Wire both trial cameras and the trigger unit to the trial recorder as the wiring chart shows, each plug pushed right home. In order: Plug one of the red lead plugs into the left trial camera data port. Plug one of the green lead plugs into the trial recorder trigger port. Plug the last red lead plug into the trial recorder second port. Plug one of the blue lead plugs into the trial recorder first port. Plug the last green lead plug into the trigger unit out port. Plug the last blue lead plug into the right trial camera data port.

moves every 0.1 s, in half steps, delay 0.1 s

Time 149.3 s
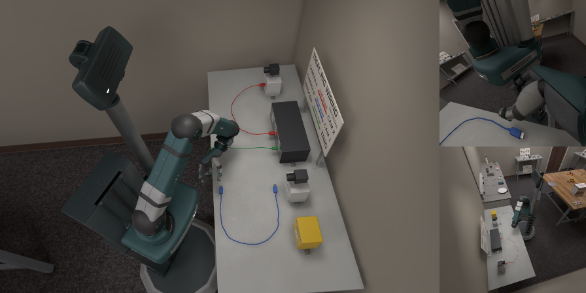C557 R469760381510552415401505491033t515513624i515581626m507543574e458668382

R519540506502504503500
R530562507504504505500i500495499
R536576508504506505500t500504500i500494500
R534580502505506504500
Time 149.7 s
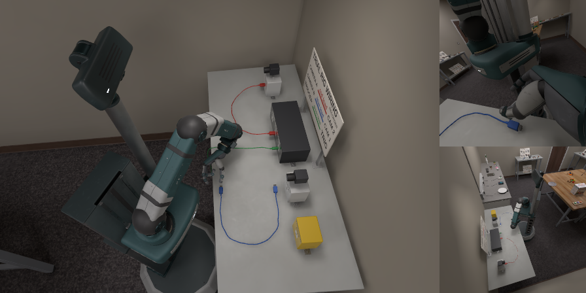C557 R472767382508553415400503493027t515518624i516576625m507543574e462674384

R526576495505504504500t500504500i500496500
R513558490505502504500t500504500i500494500
R504538489504502502500
R500518493t500504500i500495500
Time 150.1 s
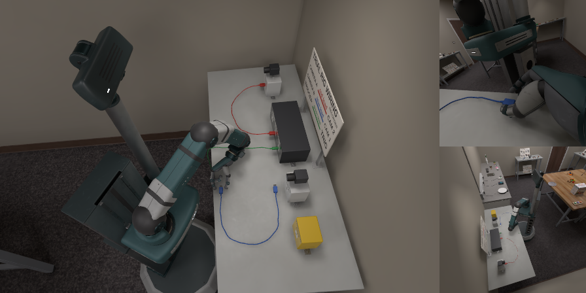C557 R478783382503555417400500497020t515522624i516570625m507543574e470686387

R499506498t500504500i500494500
Rt500504500i500494500
Rt500504500i500494500
Rt499504500i500494500
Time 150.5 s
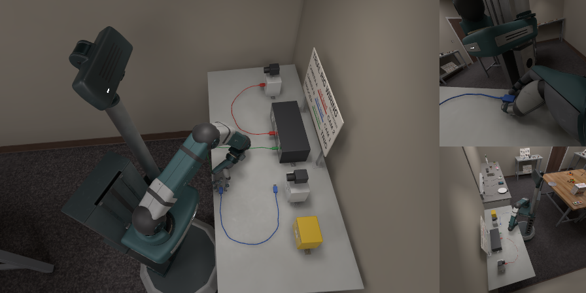C557 R478785381502556417400500497012t515526624i516563626m507543574e471687387

Rt500504500i501494500
Rt500504500
R500502500t501505499i501494498
Rt501511497i502488495m500500497
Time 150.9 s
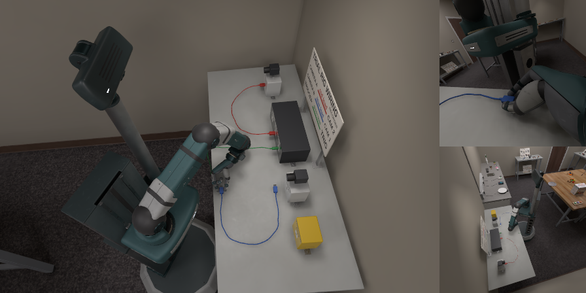C557 R478785381502556417400500497007t515528625i516559626m507543574e471687387

Rt501516495i502484493
Rm500500497
Rt501516495i503484494m500500497
Rm500500497
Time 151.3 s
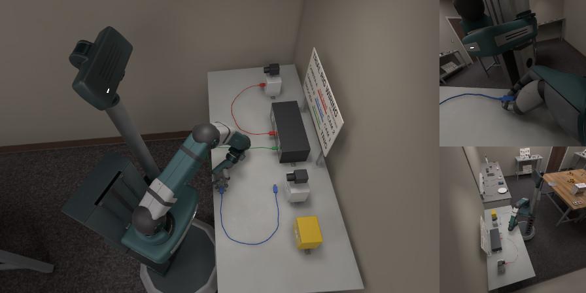C557 R478785381502556417400500497005t516530624i516557625m507543571e471687387

Rm500500497
hold
R499496498t501515496m500500497
R500478500499502496500t501514496i502486495m500500497
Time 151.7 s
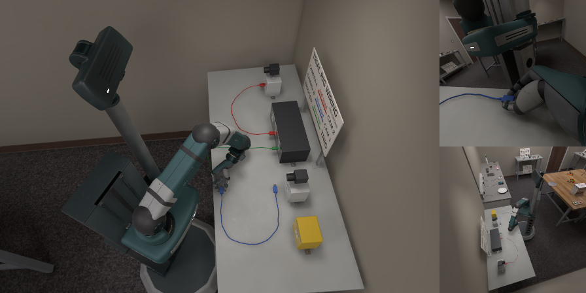C557 R478785381502556417400500497005t516530624i517557626m507543567e471687387

R501460502499506486500t501513496m500500497
R507448502497520460500t501512497i501487496m500501498
R511448504497538435500m500501498
R516452505498550424500i501488496
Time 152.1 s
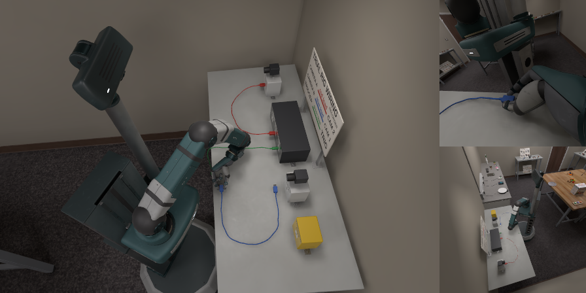C557 R478779381504555417401513503006t515530624i517558626m507544564e468680384

R518458507501558424500t502511497m500501499
R523464508504564428500
R527468510507568432500
R532474509511572437500
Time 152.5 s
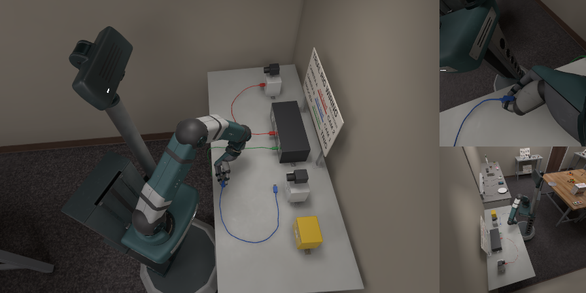C557 R482770383500553415430560538006t515530624i516557626m507545563e462663372

R533478511513574440500t501511497
R536482511518576444500
R538484511522578449500
R540488510524580452500
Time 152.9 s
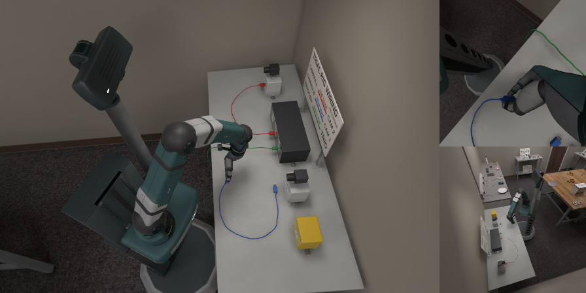C557 R488766386483565426489574567007t516530624i516557626m507545563e455652361

R540490510529582456500
R540494510535582459500
R540498510539582461500
R543504511542580466500
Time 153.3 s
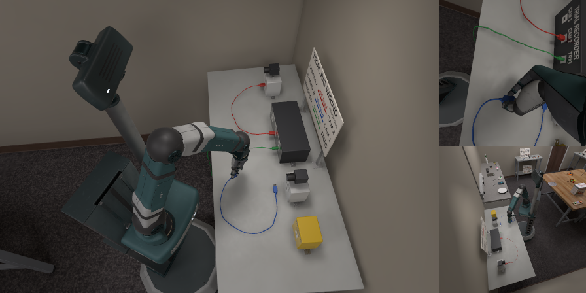C557 R496764389470585455550553568007t515530624i516557626m507545563e448645350

R546508511547578470500
R546514511554576472500
R544518509558574474500
R546526511563570478500
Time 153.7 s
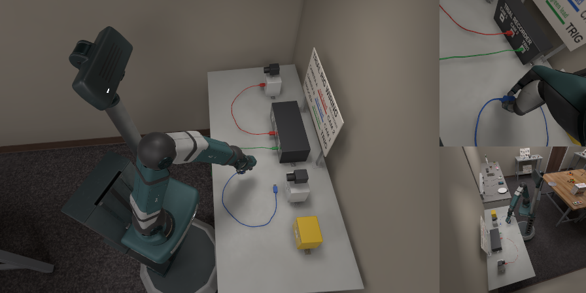C557 R505766394478597502590520539007t515529624i516557626m507545563e445643345

R547534513568566482500
R548542514572560484500
R550550513576554486500
R545560514572544489500
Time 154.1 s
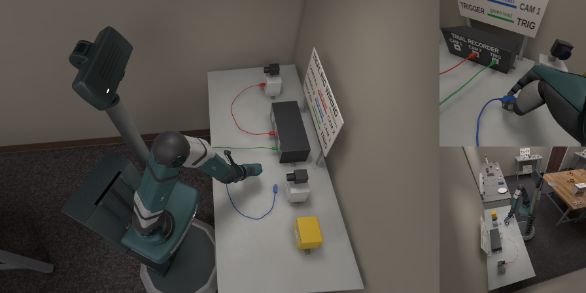C557 R516771399503585552600499497007t515529624i516557626m507545563e456648351

R537568510561532492500
R521562505538518494500
R507546500513506498500
R501522502485494504500
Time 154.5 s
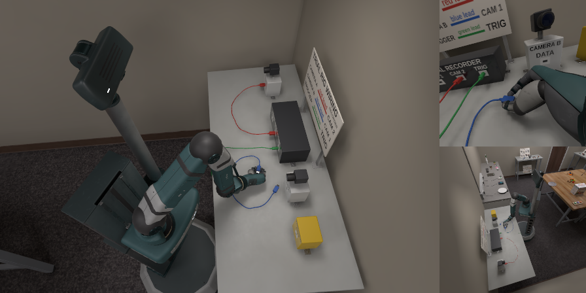C557 R524782403523557579596500472007t515530624i516557626m507545563e476667362

R502504503463484507500
R505494506447474509500
R506492508440466510500
R504492509439458505500
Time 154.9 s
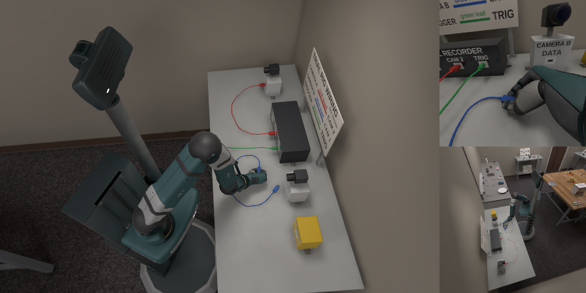C557 R524785403513572568598499482007t516529624i516557626m507545563e473663360

R504494509441452501500
R504496509446448498500
R502498509450446493500
R499498508454444489500
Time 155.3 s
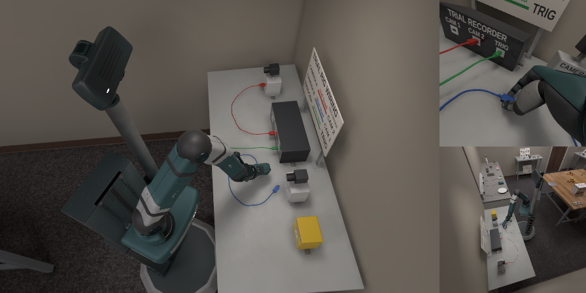C557 R525785404496594534599499515007t516529624i516557626m507545563e467657358

R499500508458442484500
R496500508460440480500
R495502506462438476500
R495500506467440472500
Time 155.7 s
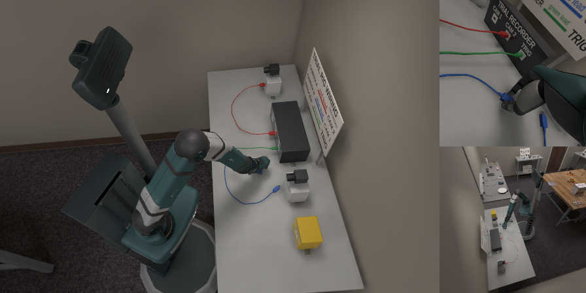C557 R524785404500600502584499554007t516529624i516557626m507545563e465657359

R492502506470442470500
R489504506473442463500
R490506503475444459500
R490506500477448455500
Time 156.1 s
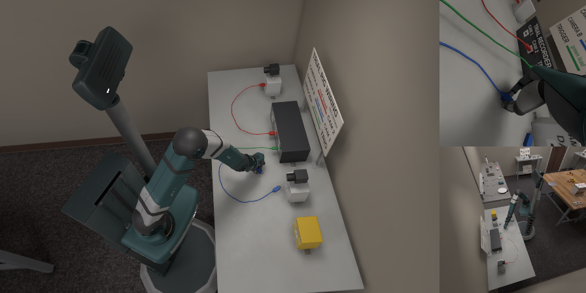C557 R524785404525596485554499584006t516530624i516557626m507545563e464657360

R489508498480450450500
R489510498484456445500
R488512497487462442500
R490510497490472450500
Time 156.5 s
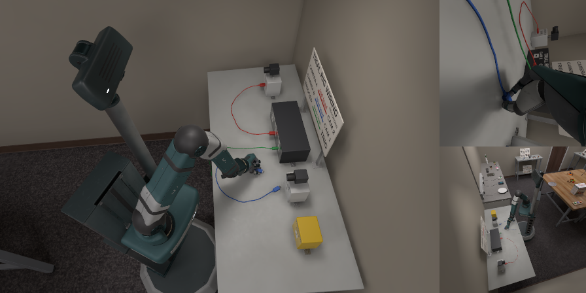C557 R523785404561578488521499598006t516530624i516557626m507545563e465659363

R493508498494480462500
R498506497497490480500
hold
R502502499502500499500
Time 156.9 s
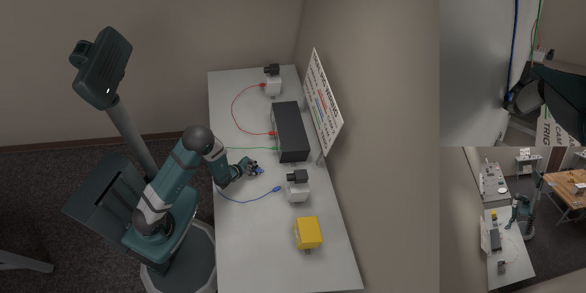C557 R522786404581558495506500600007t515529624i516557626m507545563e469665368

hold
hold
R500500500500500500500
hold
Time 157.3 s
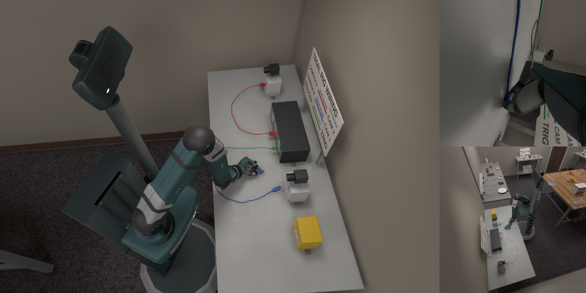C557 R523786404582557496506500600004t515531624i516556625m507545563e469665368

R500498500t501513496i502488495m500500501
R501480502t502523492i504479490
R500458507t504530488i506472486
R501432529502496503500
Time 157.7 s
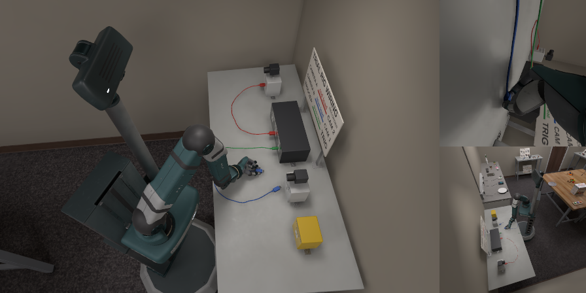C557 R523784404582557496505500600005t515531624i516556625m507545563e468664367

R503414550502494506500t504530487i506471485
R504410569502492506500m500500499
R504414579503492508500
R504426592502492509500
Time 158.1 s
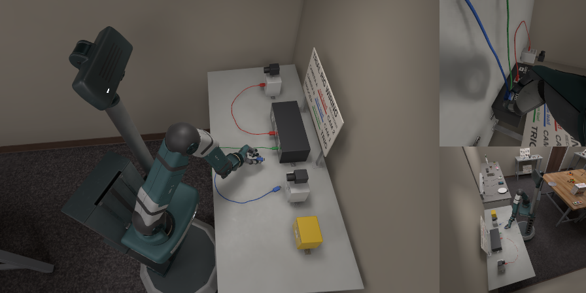C557 R523769414580560499502499600005t515531624i516557626m507545563e457653362

R505438601502490509500
R505458611502490509500
R504478616502490509500
R504500616500490507500
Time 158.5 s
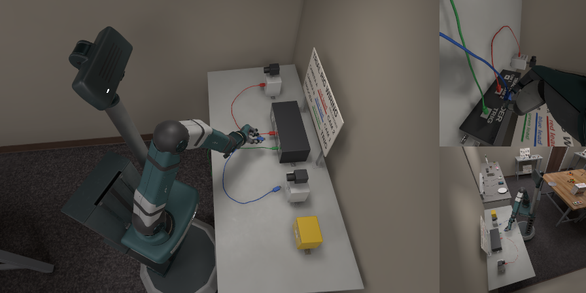C557 R524756434576565504496498600005t515531624i516557626m507545563e451651362

R503520615499490506500
R501542609499490506500
R501558602499492506500
R499566586499494506500
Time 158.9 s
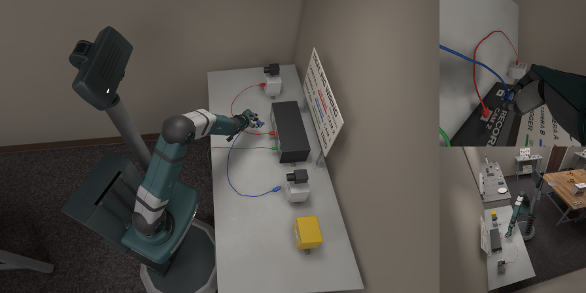C557 R526759457572568509489499599005t515531624i516557626m507545563e455659374

R498564571500494503500
R499550548501496502500
R498534531
R496518515
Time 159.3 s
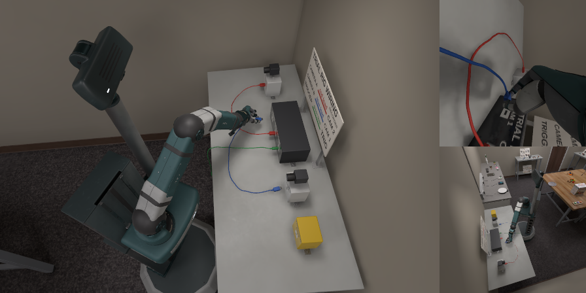C557 R526771471570571511486499599005t515531624i516557626m507545563e459672384

hold
hold
hold
R500500500
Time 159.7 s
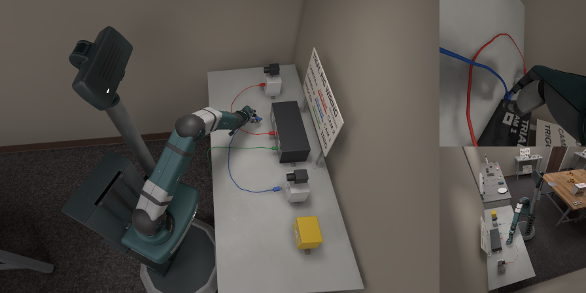C557 R526774473570571511485499599005t515531624i516557626m507545563e460674386

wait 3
R517502500500502497500
R534502499502504496500
R549504499502504496500
R549502499504504495500
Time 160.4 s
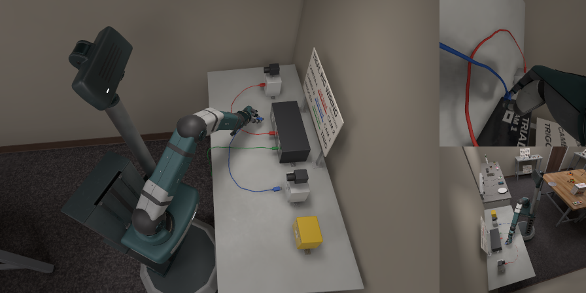C557 R529774473571570511486498599005t515531624i516557626m507545563e461676386

R542502499502504496500
R530500497502504496500
R516502498
hold
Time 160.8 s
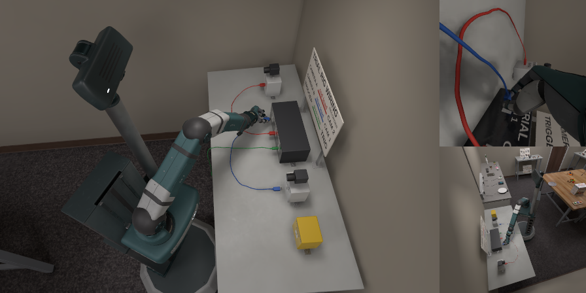C557 R538774473573568510489497599005t515531624i516557626m507545563e465679386

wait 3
R500498500500500500500
hold
R503498500
R503498500
R504498499
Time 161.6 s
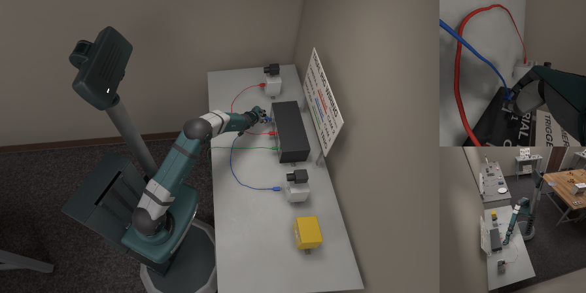C557 R539774473573567510489497599005t515531624i516557626m507545563e465680386

R507500500499500498500
R507500500
R507500500499498498500
hold
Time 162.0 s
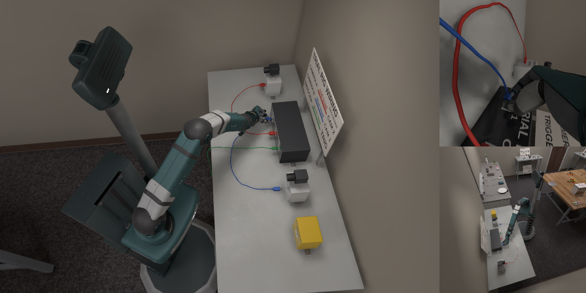C557 R539774473574567510489497599005t516531624i516557626m507545563e465680386

R504500499499500498500
hold
R506502498
hold
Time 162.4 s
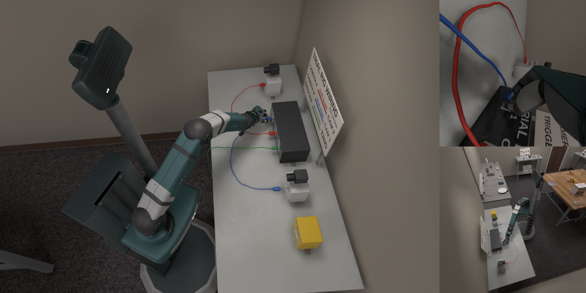C557 R539774473574566510489498599005t516531624i516557626m507545563e465680386

hold
hold
R509500498499500498500t504533486i507468483
R510502497t504533485i507467482
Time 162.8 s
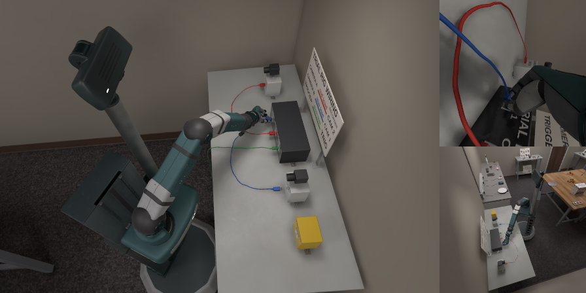C557 R539774473574566510489498599005t516531624i516557626m507545563e465680386

R512504499498498497500
R512504499496498495500
R514502499496498495500
R518502497496498495500
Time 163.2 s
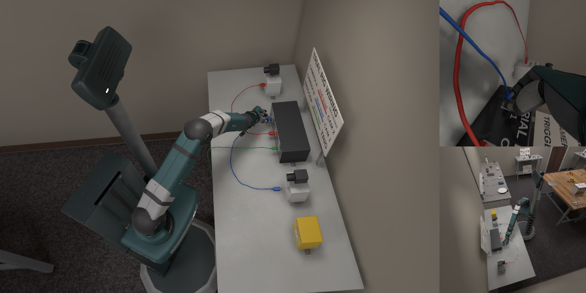C557 R540774473576565510487500599005t518531624i516557626m507545563e466681387

R520504497
R522504496t500532486
R525504497
R520504497
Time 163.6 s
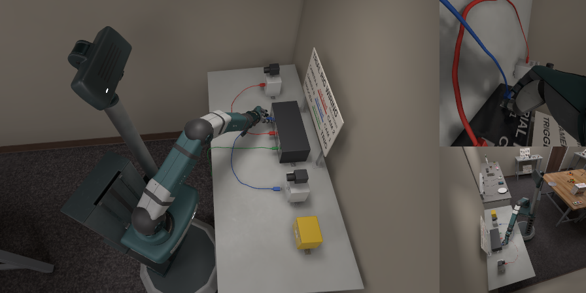C557 R541774473577564509486502599004t519532624i516557626m507545563e466681387

R523506498500502497500
hold
R523504498
R522504499500502500500
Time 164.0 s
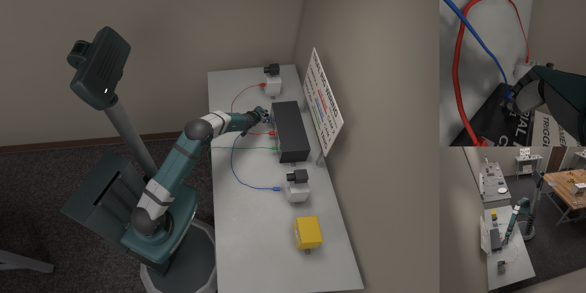C557 R542774473577563509486502599004t519532624i516557626m507545563e466682387

hold
R522506499
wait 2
R519506498t499517495i503481493
R517506500t500499500i500499500
R514506499t500498500i500502500
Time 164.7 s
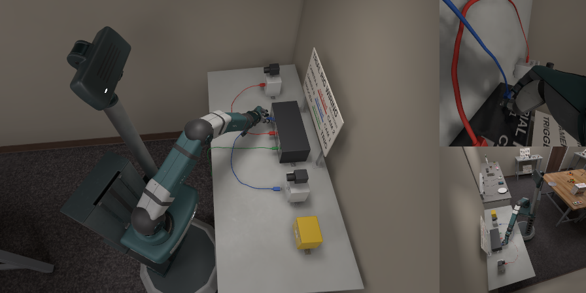C557 R542774473577563509486502599004t520532624i516558626m507545563e466682387

R510506500500500500500t499496500i500503499
Rt498490500i499512499m500500502
R506504498t496482500i499521499m500497504
Rt495480500i500522499m500499505
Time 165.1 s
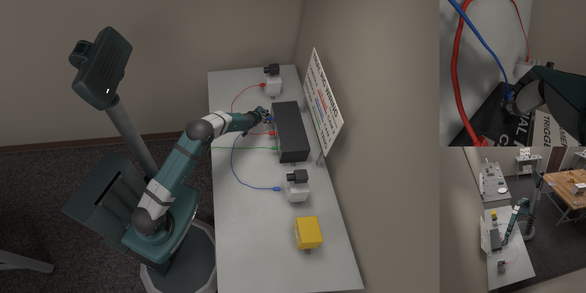C557 R543774473577563509486502599009t520529623i516561625m507545563e467682387

R500498500t493481500i500517499m499500506
R482488499501498502500t492484500i500502500m499500506
R460474497502498503500t491488500i500495501m500500506
R428452494504496505500t496499500i500493501m500500504
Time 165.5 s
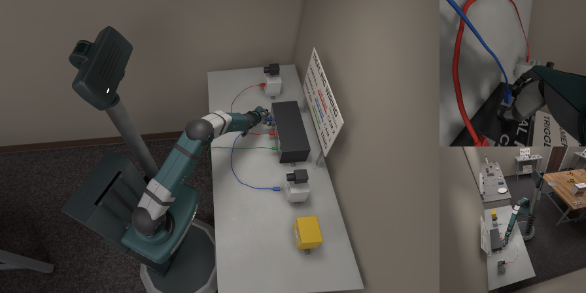C557 R542774473576564509486502599039t516510624i515583624m506544570e466681386

R409438485504496509500t501510501
R417442455503504518500t503512501
R437460422499512526500
R456476413496516528500
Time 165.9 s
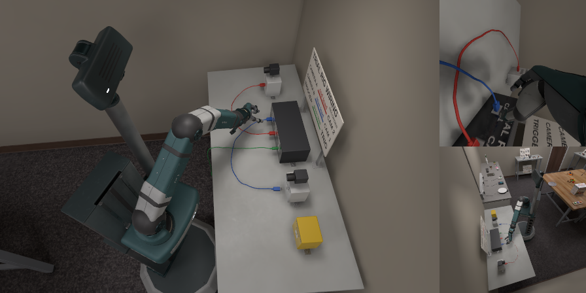C557 R526763469572568512486498599032t514513624i515576625m506544574e457666381

R467486422495516524500
R479492441496514518500
R489494458497510512500
R496496478
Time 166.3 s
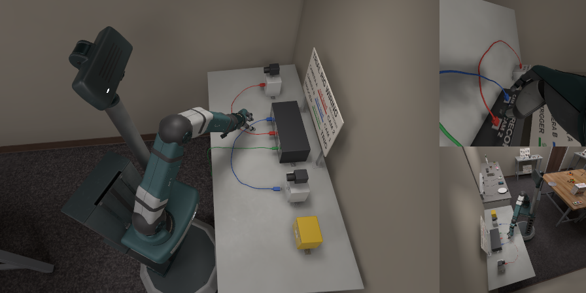C557 R518760453561579504496498600028t515517624i515576625m506544574e452656371

R500498493
hold
hold
hold
B493500502
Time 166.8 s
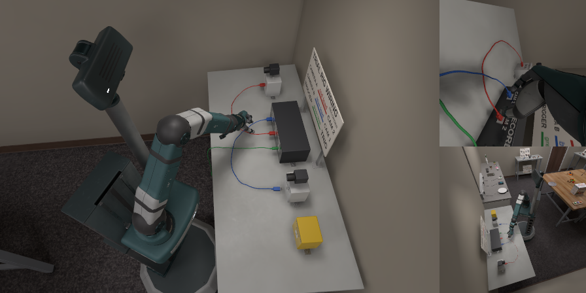C557 R517760451559581501498499600028t515517624i515576625m506544574e451655370

B482500505
B468500510
B457499514
B446499517
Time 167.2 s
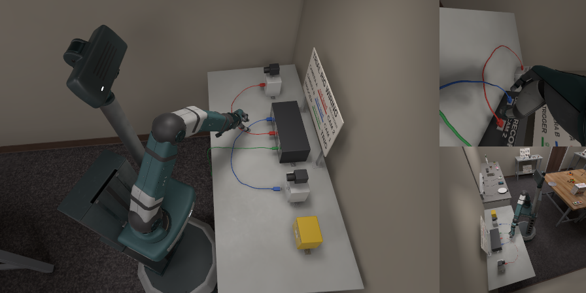C557 R510760455559581502497499600028t515517624i515576625m506544574e445655373

B439499518
B435499519
B433499521
B434499520
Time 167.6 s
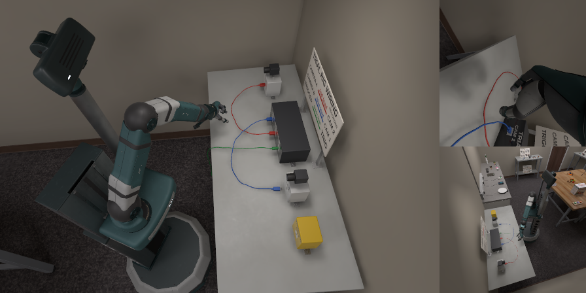C557 R482760470559581505492500600028t515517624i515576625m506544574e421655385

B438499519
B446499517
B456499514
B468500509
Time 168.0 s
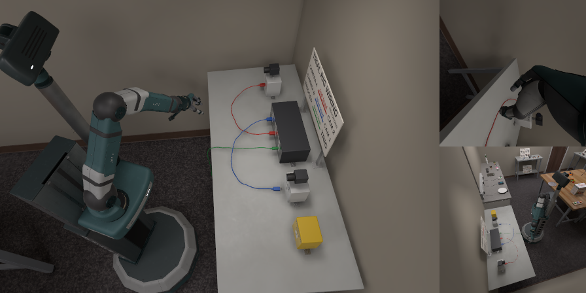C557 R451760484559581508486500599028t515517624i515576625m506544574e395655396

B481500505
hold
hold
hold
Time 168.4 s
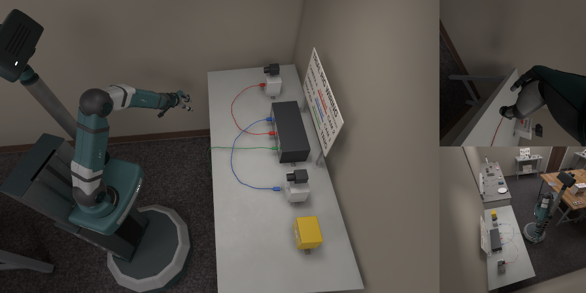C557 R440760489558581509485500599028t515517624i515576625m506544574e386655400

hold
hold
hold
R496516488
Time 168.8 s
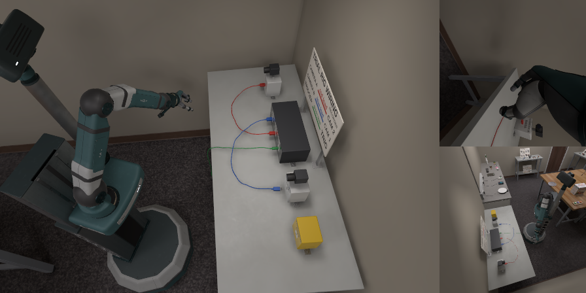C557 R440760489558581510485500599028t515517624i515576625m506544574e386655400

R492534476500504503500
R487562455499506506500
R484582442500508507500
R480598430499510508500
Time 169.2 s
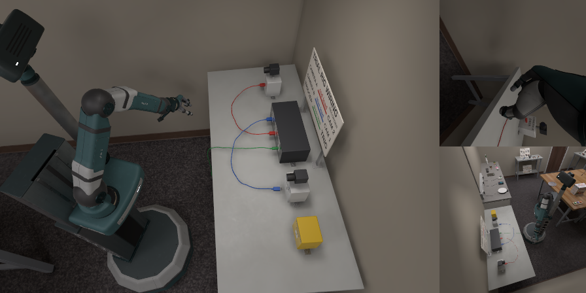C557 R439766484557582508487500599028t515517624i515576625m506544574e387656401

R481602427499510508500
R482604426499510508500
R486606428500510507500
R493610433500512507500
